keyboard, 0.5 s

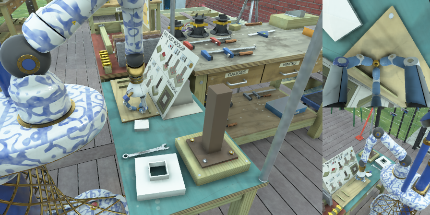R -112 579 812, -1 100 0, -59 -1 81, 20, tips 0 -18 132, 16 9 132, -15 9 132. Base. Camera 1349, -1 57 82, 100 2 0

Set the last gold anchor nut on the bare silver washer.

> f1 x9 thumb 0 5 0 index -4 -2 0 middle 4 -2 0
